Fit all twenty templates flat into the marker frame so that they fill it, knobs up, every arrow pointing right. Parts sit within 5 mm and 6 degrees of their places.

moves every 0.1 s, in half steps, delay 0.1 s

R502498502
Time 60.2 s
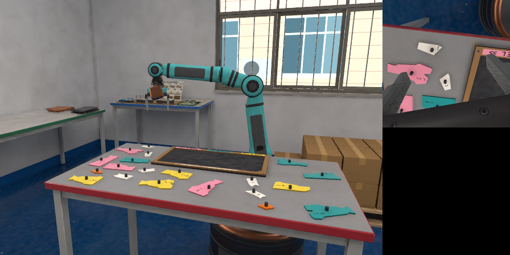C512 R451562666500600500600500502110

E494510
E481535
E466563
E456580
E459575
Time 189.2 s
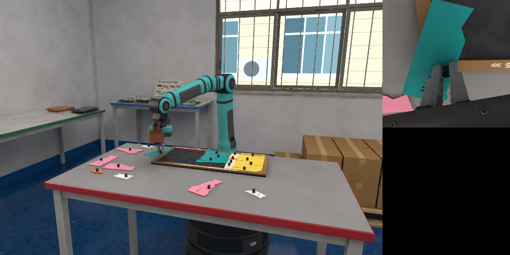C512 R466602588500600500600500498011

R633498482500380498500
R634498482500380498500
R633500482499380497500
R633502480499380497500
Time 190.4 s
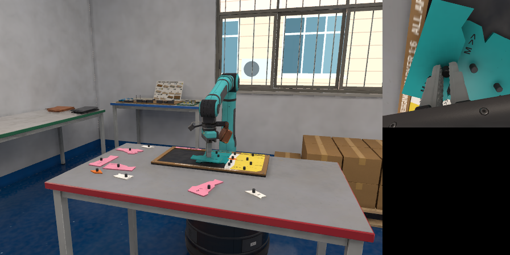C512 R523605579500600500478500597011

R517506498
R506504500500494500500
hold
hold
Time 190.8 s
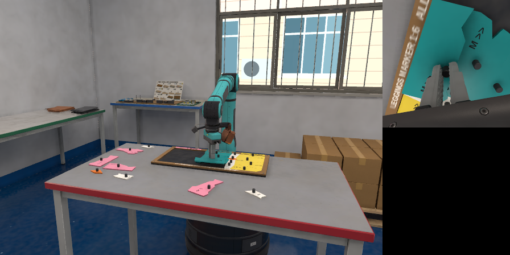C512 R526607578500600500469500595011

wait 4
R499498504
hold
hold
hold
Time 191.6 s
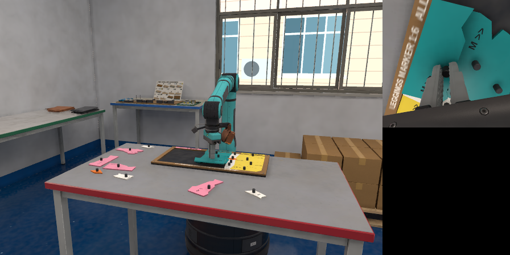C512 R526607579500600500469500595011

hold
R500508500
R500520500
R500526500
R500524500
R499516502
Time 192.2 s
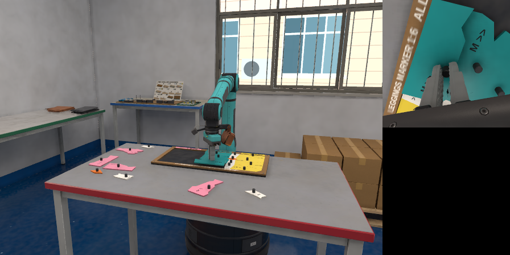C512 R526610578500600501469500595011

R501512503
R503508503
R505504504
hold
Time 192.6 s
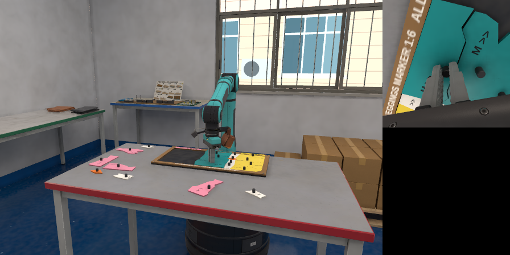C512 R526612578500600500469500595011

R503498503
R501498503
hold
hold
R501498503500500500517
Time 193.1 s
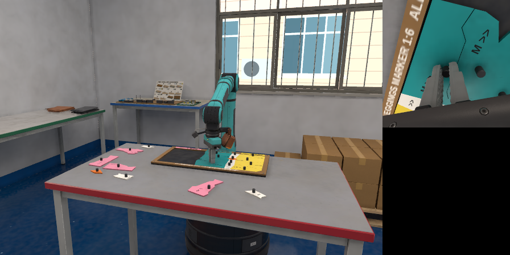C512 R526613579500600500469500595011

hold
hold
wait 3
R499478502
R497460503
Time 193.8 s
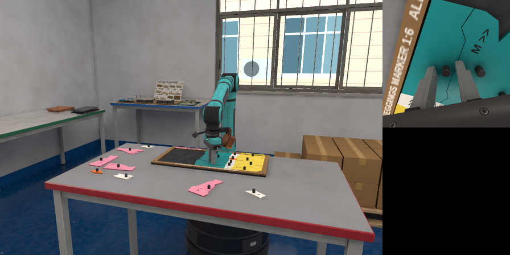C512 R526613579500600501469500595028

R491454510
R478462522500502500500
R448472548500506500500
R419476574500508500500
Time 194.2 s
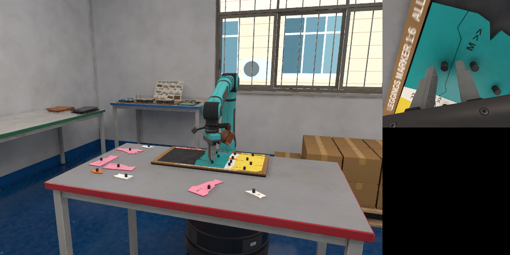C512 R525607580500600500469500595028

R393478598500510500500
R380480612500512500500
R374486617499512502500
R371490620501514502500
